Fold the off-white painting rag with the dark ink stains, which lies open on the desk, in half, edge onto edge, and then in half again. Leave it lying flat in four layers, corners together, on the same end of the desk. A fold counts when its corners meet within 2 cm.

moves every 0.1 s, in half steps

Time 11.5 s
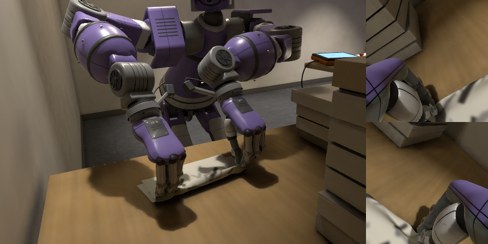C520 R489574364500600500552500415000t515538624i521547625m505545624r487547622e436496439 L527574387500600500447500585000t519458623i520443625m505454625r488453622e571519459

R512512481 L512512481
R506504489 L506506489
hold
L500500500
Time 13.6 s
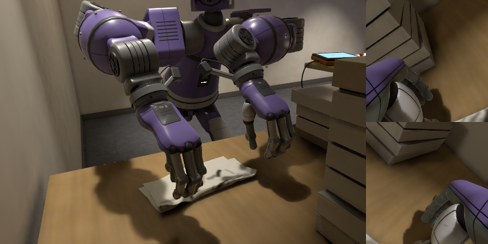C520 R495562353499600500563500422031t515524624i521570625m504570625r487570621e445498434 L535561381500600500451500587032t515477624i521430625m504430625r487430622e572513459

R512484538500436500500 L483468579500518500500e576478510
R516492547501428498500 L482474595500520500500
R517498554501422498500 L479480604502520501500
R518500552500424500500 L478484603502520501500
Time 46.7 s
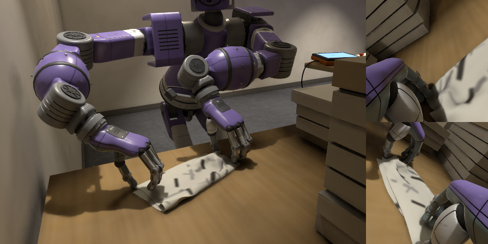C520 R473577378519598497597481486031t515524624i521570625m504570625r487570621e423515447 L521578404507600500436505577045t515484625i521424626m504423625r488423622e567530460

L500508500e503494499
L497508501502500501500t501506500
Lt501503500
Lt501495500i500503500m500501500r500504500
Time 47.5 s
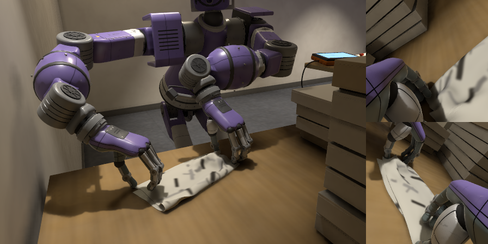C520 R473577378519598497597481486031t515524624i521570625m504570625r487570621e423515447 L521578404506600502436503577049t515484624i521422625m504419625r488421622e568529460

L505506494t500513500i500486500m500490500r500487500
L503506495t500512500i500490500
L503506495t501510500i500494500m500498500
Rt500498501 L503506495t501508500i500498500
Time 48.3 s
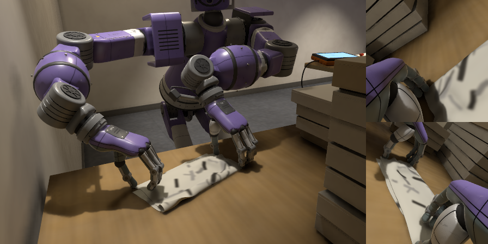C520 R473577377519598497597481486031t515524625i521570625m504570625r487570621e423515447 L522578402506600502436502577068t514495624i521412625m504413625r488414622e568529460

Lt502478499i500510500m500506499
Lt501485500m500505500r500504500
Lt501493499i500505499m500506500r500507500
Rt499497500 Lt500498500i500504500m500506500r500509500
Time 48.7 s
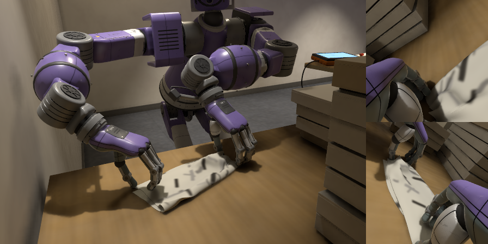C520 R473577377519598497597481486031t515524625i521570625m504570625r487570621e423515447 L522578402506600502436502577044t515479624i521421625m504421625r488421622e568529460

Lt500499500m500505500r500507500
Lm500503500r500505500
Lt500501500m500502500r500504500
hold
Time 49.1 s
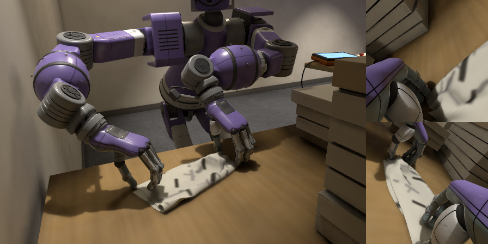C520 R473577378519598497597481486031t515524624i521570625m504570625r487570621e423515447 L522578402506600502436503577041t515480624i521422625m504425625r488428622e568529460

Lr500502500
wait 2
Li500493500m500493501r500493500
Li500485500m500484502r500484501
Lt500501501m500483502r501483501
Li500490500m500482501r500483500
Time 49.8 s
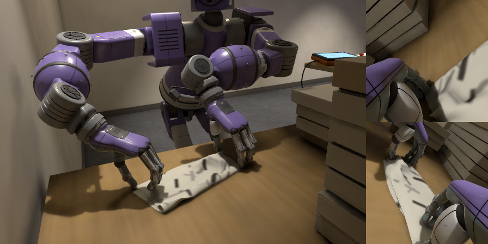C520 R473577378519598497597481486031t515524624i521570625m504570625r487570621e423515447 L522578402506600502436503577054t515480624i521410626m504411627r488415623e568529460

Rt500498501 Lm500482499r500483498
L500506500m500482497r499483497
Lm500487497r499487498
Lr499492499
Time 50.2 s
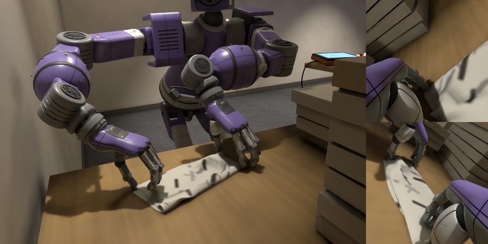C520 R473577378519598497597481486031t515524625i521570625m504570625r487570621e423515447 L522578402506600502436503577067t515480624i521406626m504389625r487394620e568529460

Lr500494499
Lr500496499
hold
hold
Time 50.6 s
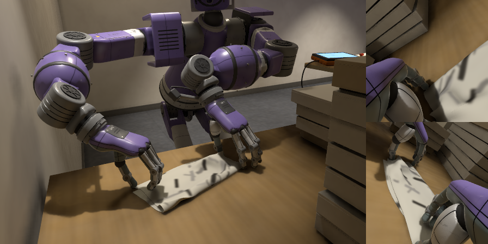C520 R473577377519598497597481486031t515524625i521570625m504570625r487570621e423515447 L522578402506600502436502577068t515479624i521406626m504387624r487388619e568529460

L499504502492502494500r500499500
L495500504484502487500
L490502511486504488500t500501500
Rt499497500 L487504516493506492500
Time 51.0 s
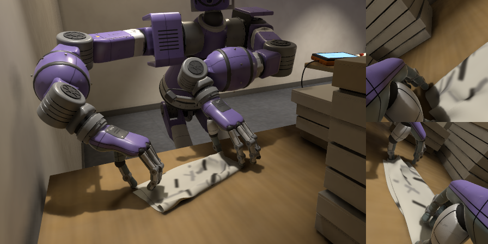C520 R473577377519598497597481486031t515524625i521570625m504570625r487570621e423515447 L521577403512599494438513578066t515477624i521406626m504387624r487387619e567529460

L486506518501506498500
L488506514507506504500
L492508507513504509500
L497508501514502512500
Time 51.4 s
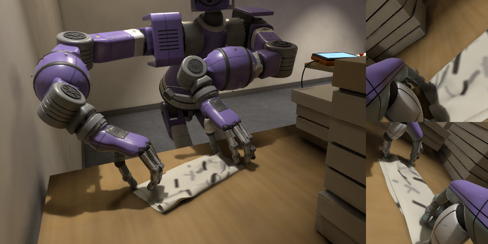C520 R473577378519598497597481486031t515524624i521570625m504570625r487570621e423515447 L520578406508600499440506580065t515476624i521406626m504387624r487387619e568530460

L501508498510500507500
L500506500
L499506502502500501500
hold
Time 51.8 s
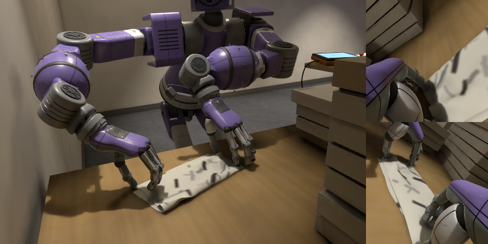C520 R473577378519598497597481486031t515524624i521570625m504570625r487570621e423515447 L520578406506600502440502580066t515477624i521405626m504387624r487387619e569530460

hold
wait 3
Lt497516500
Lt495528500
Lt495527499
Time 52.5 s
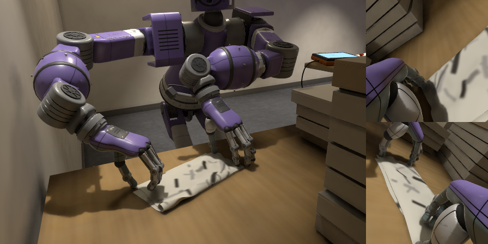C520 R473577378519598497597481486031t515524624i521570625m504570625r487570621e423515447 L519578406505600502440502580084t511495625i521405626m504387624r487387619e569530460

Lt496523498
Rt500498500 L500506500t498514497
Lt501502499
Lt502494501
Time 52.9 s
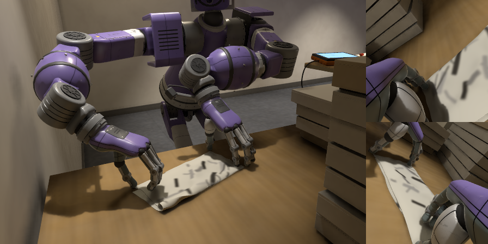C520 R473577378519598497597481486031t515524624i521570625m504570625r487570621e423515447 L519578406506600502440502580096t510511622i520405626m504387624r487387619e569530460

Lt502491502
hold
hold
hold
hold
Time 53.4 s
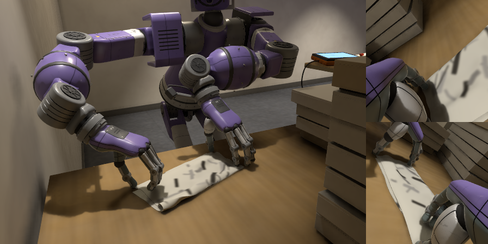C520 R473577378519598497597481486031t515524624i521570625m504570625r487570621e423515447 L519578406506600502440502580093t510504624i520405625m504387624r487387619e569530460

L501502498507500504500e505486498
L501500498511500508500e506482497
R496504495t500498501 L502500496510500507500
R492504494
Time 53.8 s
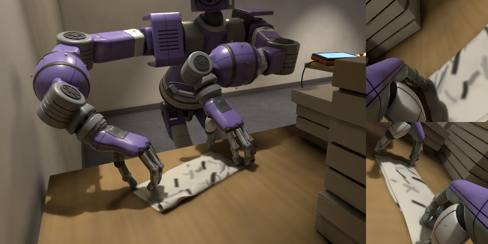C520 R473577377519598497597481486031t515524624i521570625m504570625r487570621e423515447 L519577405502600506440496580092t511503624i520405625m504387624r487387619e569528460

R489504490 L500504500
hold
hold
Rt498496500
R500500500 L500500500500500500500
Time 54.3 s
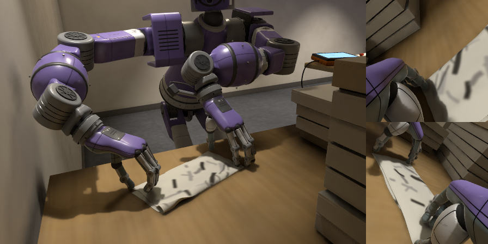C520 R471577376519598497597481485030t516525624i521570625m504570625r487570621e424515446 L519577405502600506440496580092t511503624i520405625m504387624r487387619e569528460

Rt498495500
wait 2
Rt499498501
Rt499499501
R500504500t500500501
R499504497
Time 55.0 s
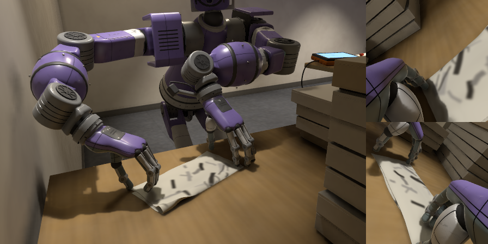C520 R471577376519598497597481486033t515523625i521570625m504570625r487570621e424515446 L519577406502600506440496580092t511503624i521405626m504387624r487387619e570528460

R498504495
R499506493t499500500
R499504493 L501498498
R498504495t499499499 L499492497
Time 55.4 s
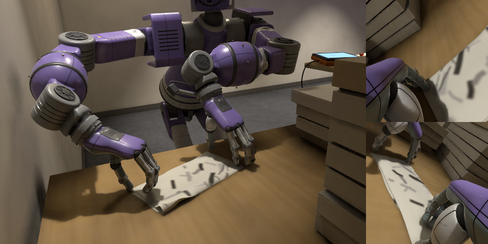C520 R471577375519598497597481486031t515524625i521570625m504570625r487570621e425515445 L520577405502600506440496580092t511503624i521405626m504387624r487387619e570528460

R499500497 L498484499
R499494497 L499476502e502474496
R500480500 L500468500e503462495
R500472500t500501500 L501468498e502468496
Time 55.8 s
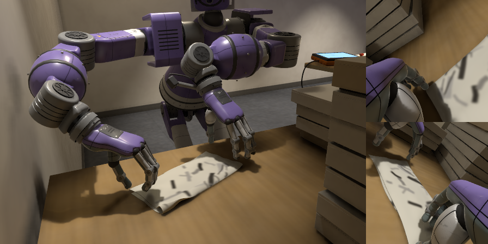C520 R471574375519598497597481486032t515523624i521570625m504570625r487570621e425514445 L519572405502600506440496580092t511503624i521406626m504387624r487387619e570523459

R500480500 L500480500
hold
R500500500
hold
R502496501500496500500 L499496502500502500500t504497500i500503500m500511501r501510502
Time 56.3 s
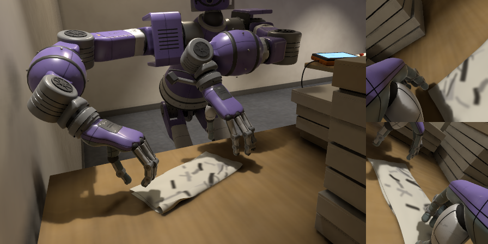C520 R471572375519598497597481486031t515524624i521570625m504570625r487570621e425513446 L519570405502600506440496580092t511503624i521406626m504387624r487387619e570521459

R507486504498486504500 L500480504500508500500t504491500i500508500m500516501r501515502e510476498
R517474507499476506500 L502464513499516502500t503489500i500511500m500516501r500516501e526458498
R528470512498466508500 L504454527496520503500t501487500i500510500m500512500r500513500e542460502
R536470517498458508500 L506452539496524503500t500486500i500511500m500512500r500513500e547454504
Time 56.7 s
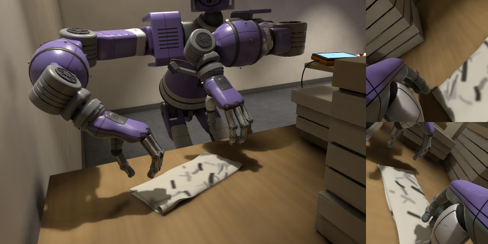C520 R474568376515599499599485502031t515524624i521570625m504570625r487570621e428512443 L520563408502600505449497586066t515492624i521417626m504405625r487406621e575515459

R543476518497456510500 L508458549499526502500t500489500i500511500m500512500r500513500e552454509
R546482520497456510500 L508466558499526502500i500511500m500512500r500513500e551466511
R548488521497456510500 L508474563499524502500t500497500i500506500m500512500r500512500
R548490521497456510500 L508478563499526502500t500498500i500503500m500512500r500511500
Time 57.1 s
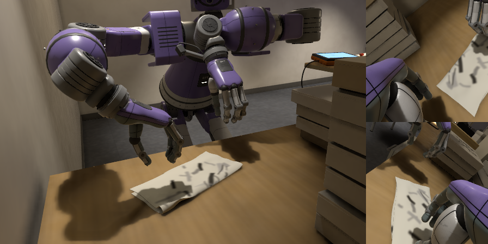C520 R483564380509600501594492534031t515524624i521570625m504570625r487570621e437509437 L521556420501600502466498594041t515481624i521429626m504421625r488422621e586507461

R549494519497458510500 L508482563499526502500t500498500m500505500r500505500
R546496520498460508500 L509486561499524502500t500497500m500505500r500504500
R539498516499466506500 L506488553499520502500t500497500m500503500
R529500513499472506500 L506492541500516500500t500496499i500504499m500502499e520494508
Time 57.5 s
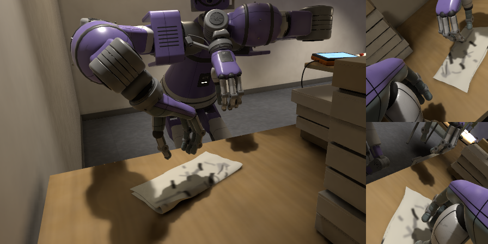C520 R492563384502600500580498559031t515524624i521570625m504570625r487570621e446507432 L523552433500600501483499598034t515478624i521430626m504429625r488429621e594507464

R520502508500482504500 L504496527500510500500t500501500i501500500m500501500e517492507
R515500506499488502500 L502498517500506500500t500497500i500502500m500501500
Lt501490498i500505499m500503500
R502500501 Lt500499500i500499500m500500501
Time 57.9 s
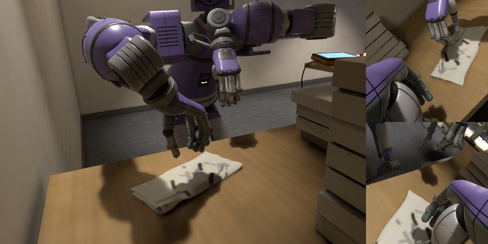C520 R496563386500600500574500567031t515524624i521570625m504570625r487570621e449506431 L523552437500600500488500599027t515474624i521433625m504431625r488430621e596506465

L500500500m500499500
Lm500499500
R500506500
R500520500
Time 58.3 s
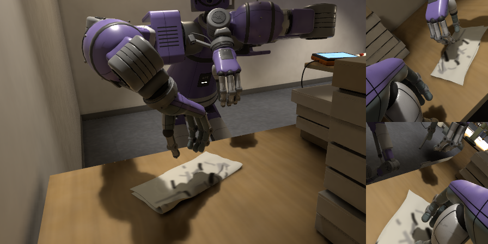C520 R496563386500600500574500567031t515524624i521570625m504570625r487570621e449506431 L523552437500600500488500599030t515475624i521431625m504430625r488430621e596506465

R500538500
R501554498
R501556498
R498548499
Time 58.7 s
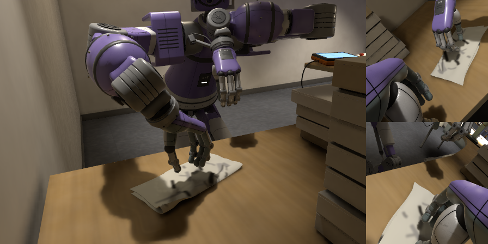C520 R496573386500600500574500567031t515524624i521570625m504570625r487570621e450511430 L523552437500600500488500599030t515476624i521431625m504430625r488430621e596506465

R498534499
R500522500
R500512500
hold
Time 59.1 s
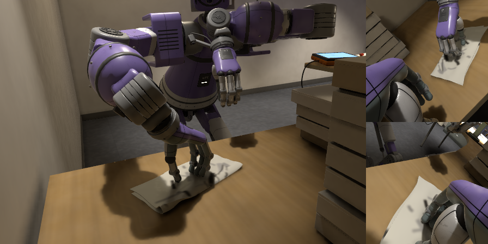C520 R496578385501600500574500567031t515524624i521570625m504569625r487570621e451513430 L523552437500600500488500599030t515476624i521431625m504430625r488430621e596506465

hold
Rt500503500i500497500m500496500r500497500
R500508500t500504500i500496500m500495500r500496500
Ri500496500r500496500
Rt500504500i500495500m500495500r500496500
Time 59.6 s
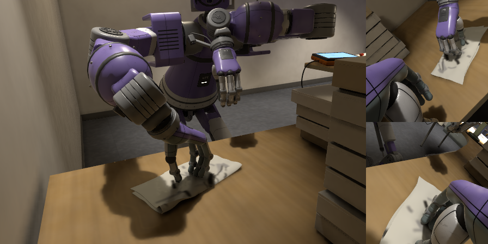C520 R496578385501600500574500567026t515525624i521567625m504565625r487566621e451513430 L523552437500600500488500599030t515476624i521431625m504430625r488430621e596506465

R500510500502498501500t500504500m500495500r500496500
Rt500505500i500495500m500495500r500496500
Rt500505500i500495500m500495500r500496500
Rt500501500i500495500m500495500r500496500
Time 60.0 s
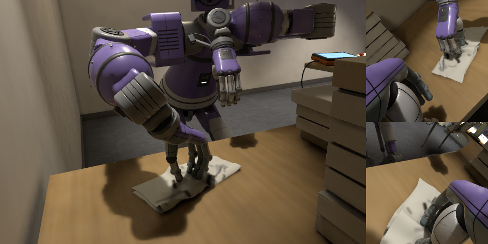C520 R496578385500600500574500568019t515527625i521562625m504560625r487561621e452513430 L523552437500600500488500599030t515476624i521431625m504430625r488430621e596506465

R499510502500500500500i500495500m500495500r500496500
Ri500495500m500495500r500496500
Ri500494500m500495500r500496500
R496510498i500494500m500494500r500496500
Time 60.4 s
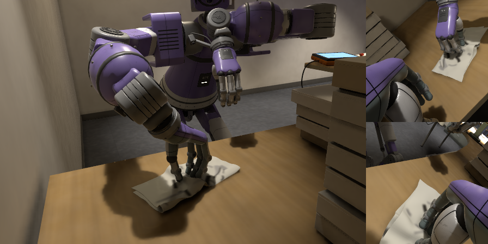C520 R496578386500600500574500568015t515526625i521557626m504554626r487556621e451513430 L523552437500600500488500599030t515476624i521431625m504430625r488430621e596506465

R496510498i500498500m500494500r500495500
Ri500500499m500494499r500495500
Rt501515497i500491497m501497498r500493500
Rt503530490i499483493m501493496
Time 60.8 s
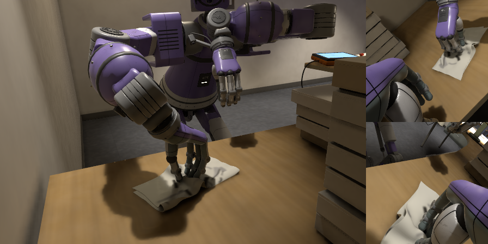C520 R496578385500600500574500568009t515527625i521553625m504549625r487550622e451513430 L523552437500600500488500599030t515476624i521431625m504430625r488430621e596506465

Rt505542481i498476489m501490494
Rt505538481i497479489m501490494
Ri497478489
Rt505539480i497477488m503489494
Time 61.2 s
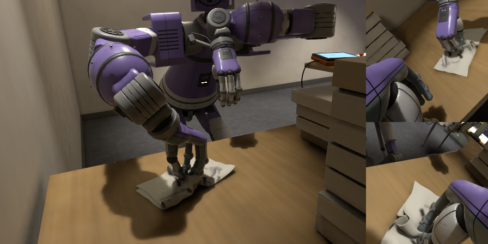C520 R496578385500600500574500568000t516534623i521549625m503548624r487547621e451513430 L523552437500600500488500599030t515476624i521431625m504430625r488430621e596506465

Ri497476487m502488494
Rt505540479i497476487m502487494
hold
Ri497475487
Rt505541478
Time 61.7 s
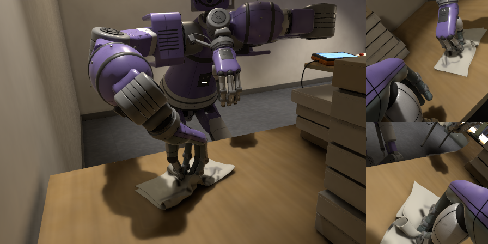C520 R496578385500600500574500568000t516534624i521548625m504546625r487547621e451513430 L523552437500600500488500599030t515476624i521431625m504430625r488430621e596506465

hold
Rt505542478
R497504501
R497486501
R497462501
R500430500500506500500i497476486
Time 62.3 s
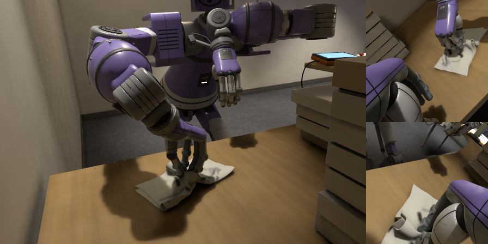C520 R496574385500600500574500568000t516534624i521548625m504546625r487547621e450511430 L523552437500600501488500599030t515476624i521431625m504430625r488430621e596506465

R499408502500512500500
R498398504500518500500
R495400504500522500500
R495412506502520501500
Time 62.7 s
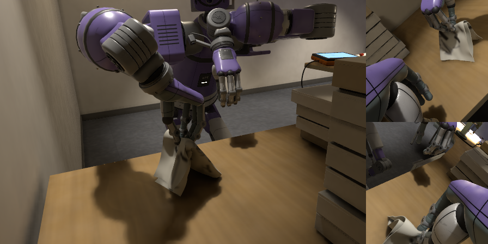C520 R495554386500600499581501558000t516535624i521549625m504546625r487547621e445502433 L523552437500600500488500599030t515476624i521431625m504430625r488430621e596506465

R494436508503514499500
R497462505501508498500
hold
hold
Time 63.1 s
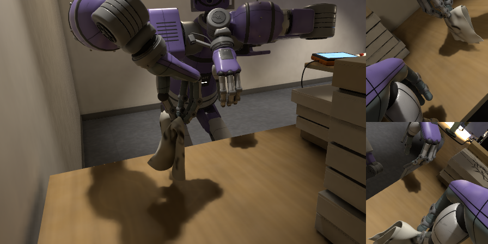C520 R494545387500600500585500552000t516535624i521549625m504546625r487547621e442498435 L523552437500600500488500599030t515476624i521431625m504430625r488430621e596506465

hold
hold
hold
hold
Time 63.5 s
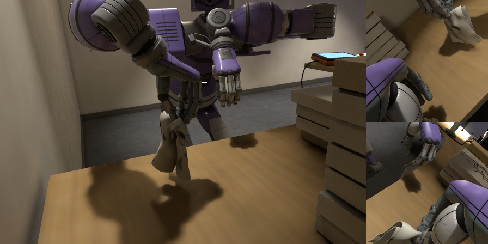C520 R494545387500600500585500552000t516535624i521549625m504546625r487547621e442498435 L523552437500600500488500599030t515476624i521431625m504430625r488430621e596506465

hold
hold
hold
hold
